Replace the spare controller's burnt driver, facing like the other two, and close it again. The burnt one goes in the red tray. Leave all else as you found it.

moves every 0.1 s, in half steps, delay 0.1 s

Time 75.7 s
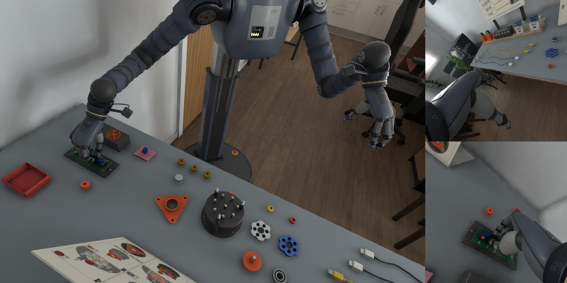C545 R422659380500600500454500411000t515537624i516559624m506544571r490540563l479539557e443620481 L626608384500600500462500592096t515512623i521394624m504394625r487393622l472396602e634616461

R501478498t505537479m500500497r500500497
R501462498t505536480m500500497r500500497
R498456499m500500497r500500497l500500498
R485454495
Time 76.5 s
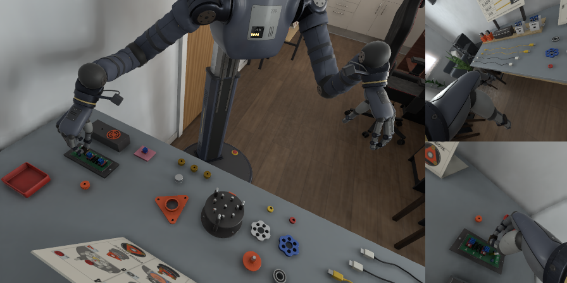C545 R411645375500600500455500411000t515538623i516559624m507544565r491541557l479540552e436613474 L626608384500600500462500592096t515512623i521394624m504394625r487393622l472396602e634616461

R407504457m500501498r499501499
R403504456
R405502457
R414508460r500502499l500501500
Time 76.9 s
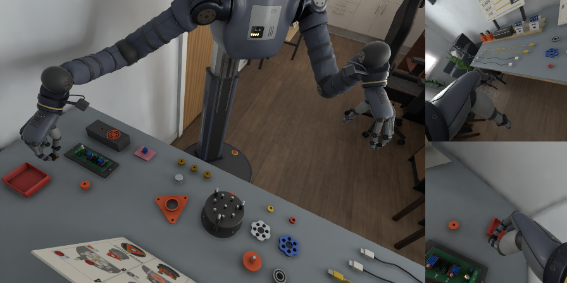C545 R393646366501600500455500411000t515538623i516559624m507545563r490542556l478541551e430605460 L626608384500600500462500592096t515512623i521394624m504394625r487393622l472396602e634616461

R427518467
R452528479
R477536492
R494528498
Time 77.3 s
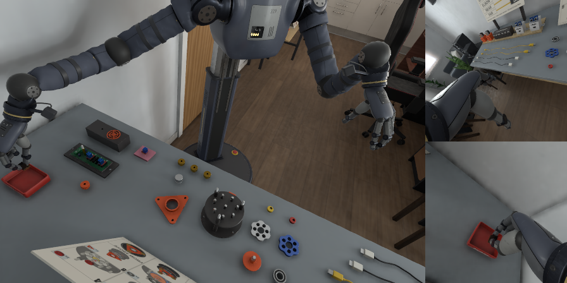C545 R379651360501600500455500411000t515538623i516559624m507545563r490543556l478542551e430601450 L626609384500600500462500592096t515512623i521394624m504394625r487393622l472396602e634616461

R500512500
hold
hold
R500512500
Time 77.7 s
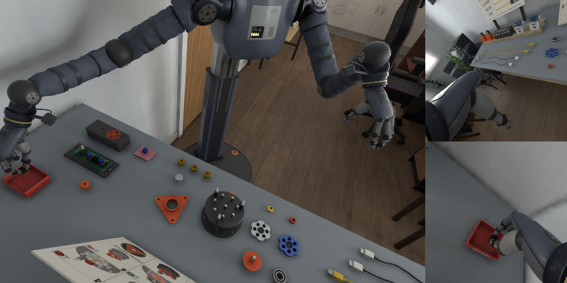C545 R379653360500600500455500411000t515538623i516559624m507545563r490543556l478542551e430602449 L626608384500600500462500592096t515512623i521394624m504394625r487393622l472396602e634616461

R500526500t504529485i505473486
R500530500t503523489i504478490
R502526501t502520492i503482493
R502520501t502517494i502484494
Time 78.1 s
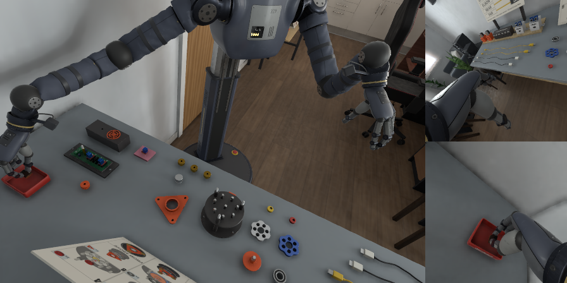C545 R379659360500600500455500411000t515538623i517560624m507545563r490543556l478542551e432604448 L626608384500600500462500592096t515512623i521394624m504394625r487393622l472396602e634616461

R500516500t502515495i501486495
Rt502514495i501487495
Rt502513495i501489496
Rt502512496
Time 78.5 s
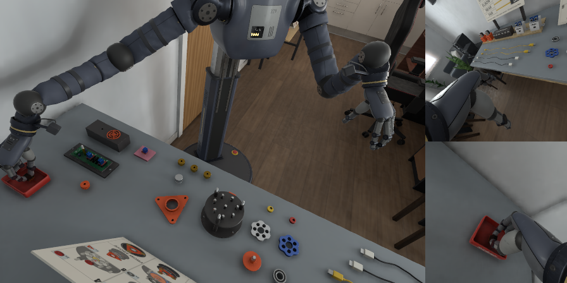C545 R379662360500600500455500411000t515537624i516560624m507545563r490543556l478542551e432604448 L626608384500600500462500592096t515512623i521394624m504394625r487393622l472396602e634616461

Ri502490497
R500500500t502508498i501492498
Rt500503499i500497499
R500502500t500499500i500501500
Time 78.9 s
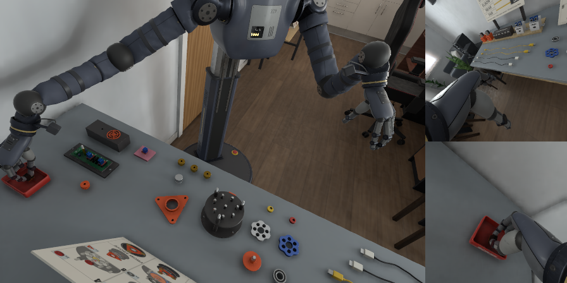C545 R379662359500600500455500411001t515537624i516560625m507545563r490543556l478542551e432604447 L626608384500600500462500592096t515512623i521394624m504394625r487393622l472396602e634616461

R500500500t500498500i500502500
R500496500t500497500i500503500
R500478500t500497500i500503500
R502458501500498500500t500497500m500500501
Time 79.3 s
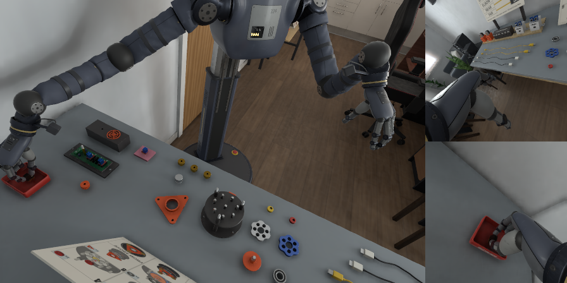C545 R379661359500600500454500411005t515534624i516563625m507545563r490543556l478542551e432604448 L626608384500600500462500592096t515512623i521394624m504394625r487393622l472396602e634616461

R509436505500488500500t500495500m500499505r500499502l500500503
R520426509500478500500t500495500m500498507r500498506l501498505
R550444521500464500500i499501500m500498508r500498504l500498503
R581470536500454500500m500498504r500498506l501498505
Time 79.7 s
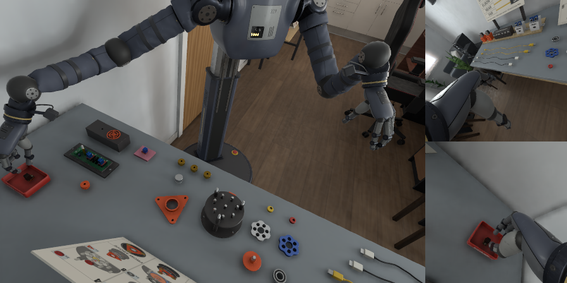C545 R382647361500600499466499406010t515529624i516565625m507543568r490542559l478541554e429602455 L626608384500600500462500592096t515512623i521394624m504394625r487393622l472396602e634616461

R595488543500450500500i499501500m500500502r500499505
R600498543501448498500i500501501m500500502l501499504e507518560
R601502543501448498500l500500502
R601502543501448498500r500500501
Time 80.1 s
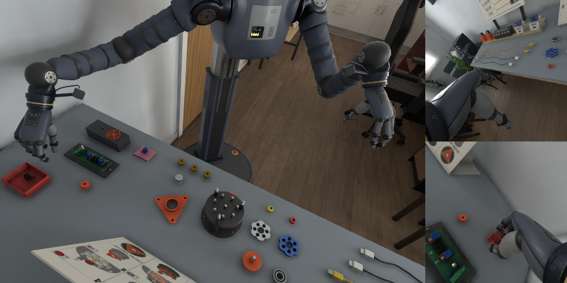C545 R403645370499600499503499400012t515528624i515567625m507542572r490540565l479539559e431606468 L626608384500600500462500592096t515512623i521394624m504394625r487393622l472396602e634616461

R600502543501450498500i500499500m499501501r500500501
R600502543501450498500
R601502543501448496500m500501501
R602502541503448497500m500501501
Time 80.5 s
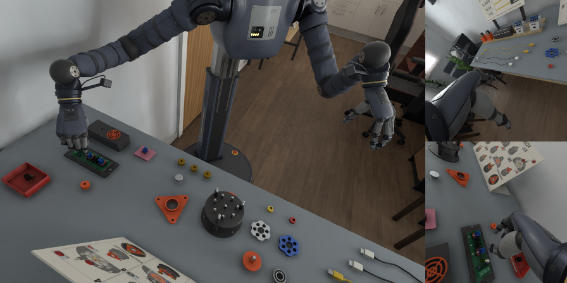C545 R428645381500600499545499411012t515528624i515567626m506543573r490540566l479539559e433609477 L626608384500600500462500592096t515512623i521394624m504394625r487393622l472396602e634616461

R600502541503450499500
R600502543501450498500
R594504541501452498500
R585508535501456498500
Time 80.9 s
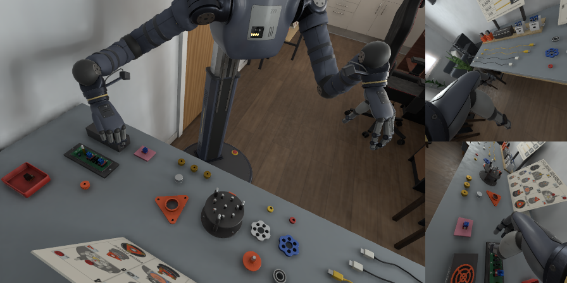C545 R447645389499600500572500430012t515528624i515567626m506543574r490540566l479539559e434609481 L626608384500600500462500592096t515512623i521394624m504394625r487393622l472396602e634616461

R567522527501462498500
R547538518501468498500
R524542510501480498500
R508534503501490498500
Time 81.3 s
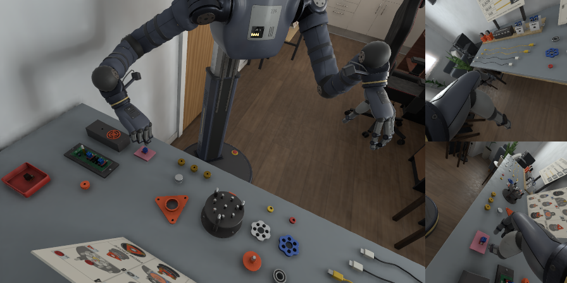C545 R459651395500600500588500452012t515528624i515567626m506543574r490540566l479539559e435610481 L626608384500600500462500592096t515512623i521394624m504394625r487393622l472396602e634616461

R502520501
hold
hold
hold
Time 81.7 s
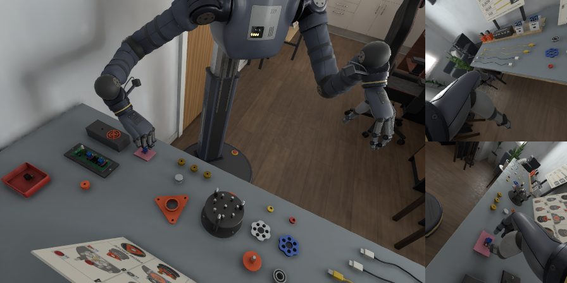C545 R460654395500600500589500454012t515528624i515567626m506543574r490540566l479539559e435611481 L626608384500600500462500592096t515512623i521394624m504394625r487393622l472396602e634616461

R500514500t500502500i500496499
R500528500t501507499i501492498m500500498r500500498l500500499
R500530500t500500501i500499500m500500501r499500500l501500500
R498524499m500500501r500500501
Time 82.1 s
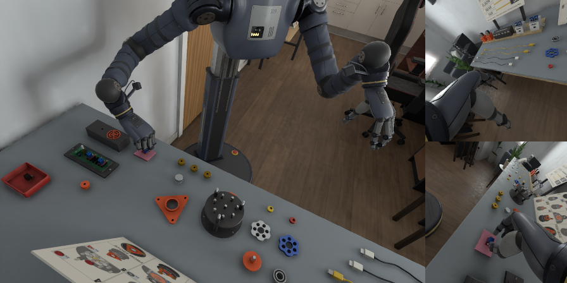C545 R460659395500600500589500454006t515532624i516561624m506543573r490540565l479539559e436612481 L626608384500600500462500592096t515512623i521394624m504394625r487393622l472396602e634616461

R500514500i499504501r500500501l500500501
Rt500499500
hold
hold
hold
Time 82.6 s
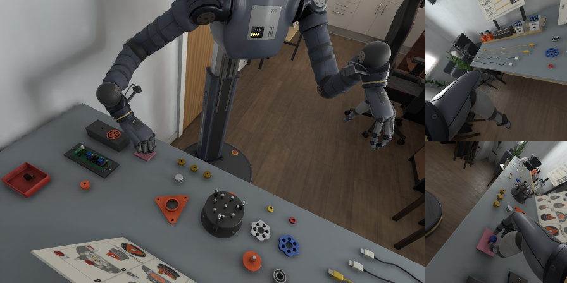C545 R460661395500600500589500454011t515529625i515565625m506543574r490540566l478539560e437613481 L626608384500600500462500592096t515512623i521394624m504394625r487393622l472396602e634616461

Rt500505500i500496500
Rt500506500i500495500
Rt500506500
Rt500506500i501495500
Rt500506500i500498500
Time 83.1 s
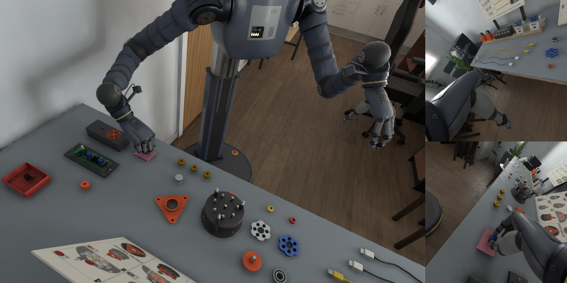C545 R460661395500600500589500454003t515534625i515561626m506543574r490540566l478539560e437613481 L626608384500600500462500592096t515512623i521394624m504394625r487393622l472396602e634616461

Rt500506500i500499500
Rt500504498i500495498
Rt501507497i502490497m500500498r500500498l501500498
R500498500t501509496i502487496m500500497r500500497
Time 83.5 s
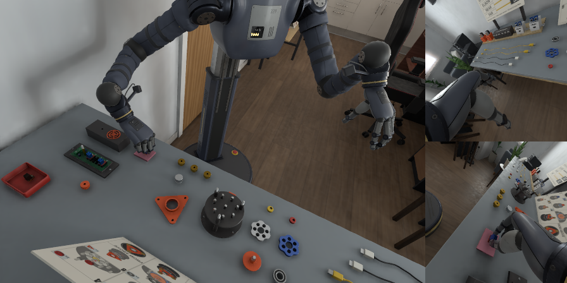C545 R460661395500600500589500454001t515536625i516560625m506544573r490540565l479539559e437613481 L626608384500600500462500592096t515512623i521394624m504394625r487393622l472396602e634616461

R500486500i502489497l501500497
R500470500500502500500t501511497i501491497m500500497r500500497l501500497
R500456500500518500500m500500497r500500497
R496448499500536500500t501510497m500500497r500500497l501500498
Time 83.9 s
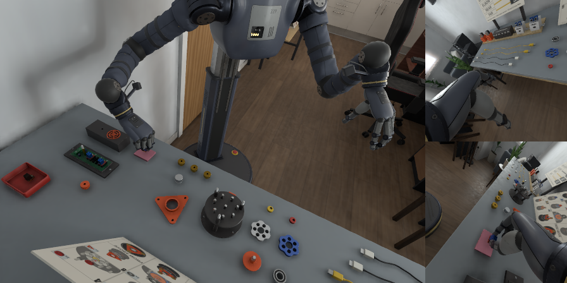C545 R460653395500600500584500446001t515536625i516559625m506544570r490540561l479539556e436612482 L626609384500600500462500592096t515512623i521394624m504394625r487393622l472396602e634616461

R483446494500550500500m500500497r500500497l500500498
R467452486500560500500
R451472481500566500500m500500497r500501497l500500498
R440490477500566500500
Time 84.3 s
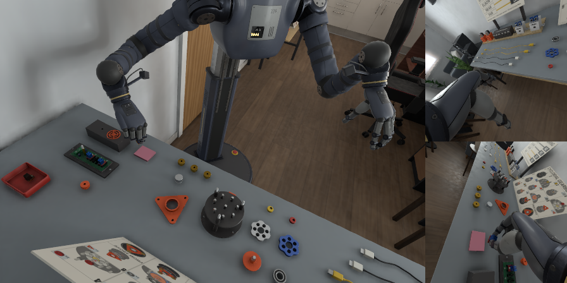C545 R451645391500600500551500414001t515536625i516559625m506544567r490540558l479539553e438613488 L626608384500600500462500592096t515512623i521394624m504394625r487393622l472396602e634616461

R435498474500564500500m500500497l500501498
R435500474500564500500
R437500474500566500500m500500497r499501499
R437500474499566502500
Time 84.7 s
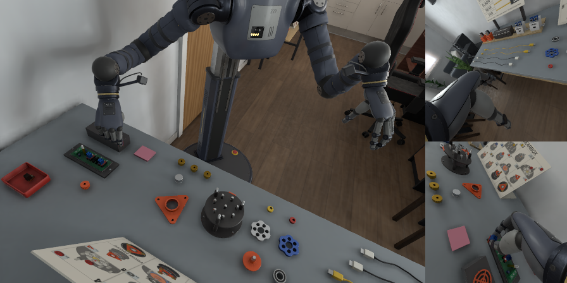C545 R439645386501600500510500400001t515536625i516559625m507544564r490541557l479540552e441616486 L626608384500600500462500592096t515512623i521394624m504394625r487393622l472396602e634616461

R435502474499564502500m500501498l500501499
R436506476501564503500r500501499
R448516480502558501500
R462530483500548500500
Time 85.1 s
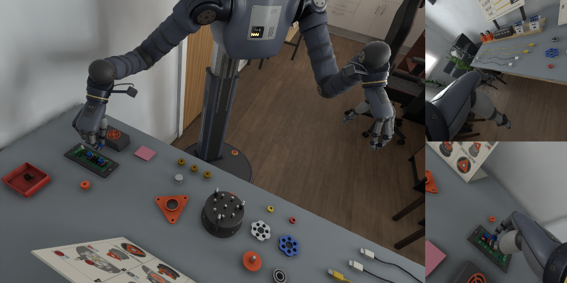C545 R424647380501600500459500409001t515536625i516559625m507545562r490542556l478541551e445621480 L626608384500600500462500592096t515512623i521394624m504394625r487393622l472396602e634616461

R478538490499528502500
R491538495501510503500
R498532499
R500524500
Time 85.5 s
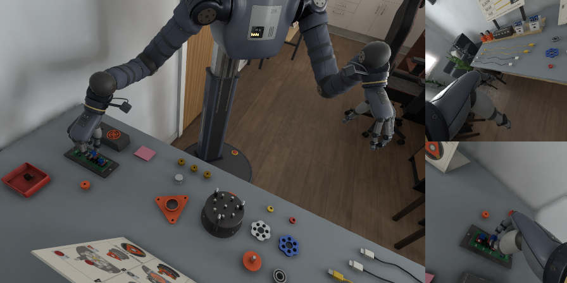C545 R422655379500600500451500413001t515536625i516559625m507545562r490542556l478541551e448624478 L626608384500600500462500592096t515512623i521394624m504394625r487393622l472396602e634616461

R500514500
hold
hold
hold
R501502504
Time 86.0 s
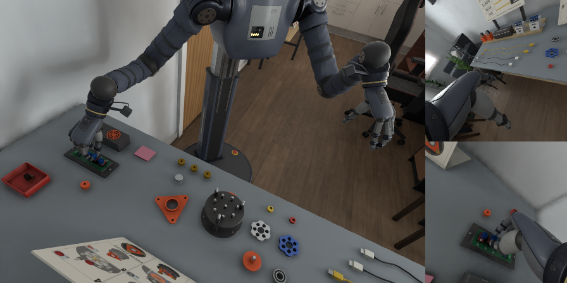C545 R422656379500600500451500413001t515536625i516559625m507545562r490542556l478541551e449625478 L626608384500600500462500592096t515512623i521394624m504394625r487393622l472396602e634616461

R501506504
R499506502
R499506502
R500508500
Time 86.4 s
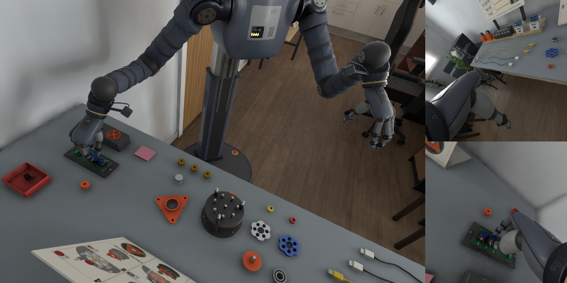C545 R422657380500600500451500413001t515536625i516559625m507545562r490542556l478541551e449625479 L626608384500600500462500592096t515512623i521394624m504394625r487393622l472396602e634616461

R500510500
hold
hold
R500508500t502514495i502487496m500500501r500501500
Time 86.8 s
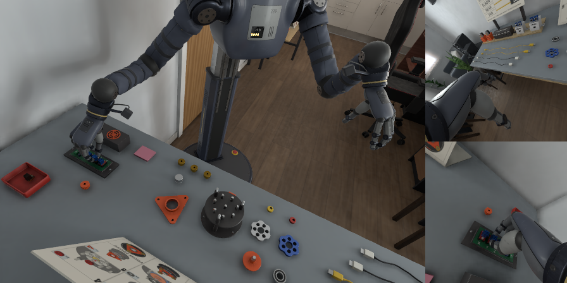C545 R422658380500600500451500413001t515536625i516559625m507545562r490542556l478541551e450625479 L626608384500600500462500592096t515512623i521394624m504394625r487393622l472396602e634616461

R500514500t504526489i505476489m500499502r500500501l501500501
R499518502t506538480i508465480
R500522500t506538479i508463479
R500526500m500501499r500501499l500500499
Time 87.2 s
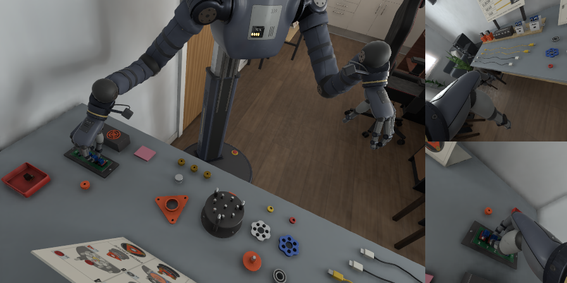C545 R422659380499600499451499413000t514537624i516558625m507544564r490542557l479541552e450625479 L626608384500600500462500592096t515512623i521394624m504394625r487393622l472396602e634616461

R500528500
hold
hold
R498518499
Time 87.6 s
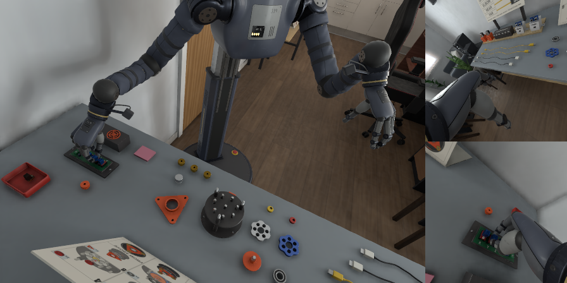C545 R422659380499600499451499413000t514538624i516559625m507545563r490543556l478541551e450626479 L626608384500600500462500592096t515512623i521394624m504394625r487393622l472396602e634616461

R498512499
R498504499
R498498499
R498496499
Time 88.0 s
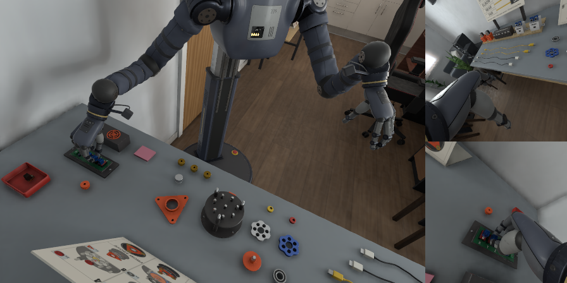C545 R422659380500600500451500413000t515538624i516559625m507545563r490543556l478541551e450625479 L626608384500600500462500592096t515512623i521394624m504394625r487393622l472396602e634616461

R500492500
hold
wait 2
R500496500t504529486i506471485
R500500500t501510497i502489497
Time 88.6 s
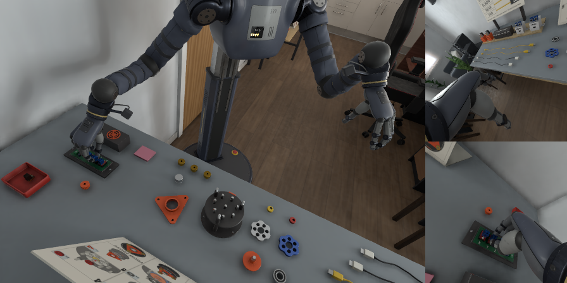C545 R422659380500600500451500413000t515538624i516559625m507545563r490543556l478541551e450625479 L626608384500600500462500592096t515512623i521394624m504394625r487393622l472396602e634616461

R500500500t500499500i500501500
R500502500t500498500i500502500
R500502500t500497500i499503500
R500496500t500497500i499504500
